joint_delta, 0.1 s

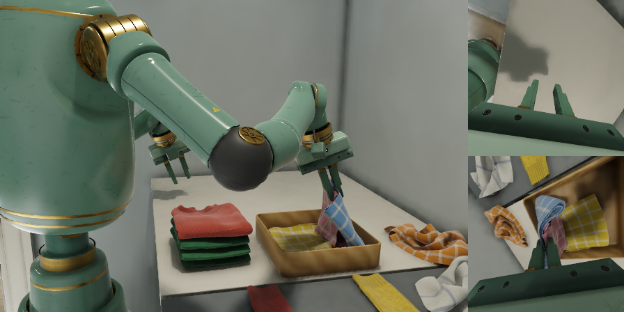R joints 20 59 -15 117 82 -112 8, 448 -415 934, 32 -16 -93, -78 51 -35, 7. L joints 9 7 -37 127 47 -138 -19, 360 92 862, 35 -2 -94, 89 -30 34, 30. Torso joints 348. Base. Camera -233 -977 1222, 58 78 -24, 81 -59 1

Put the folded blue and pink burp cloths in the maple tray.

R465509513523484526489493 B500500500
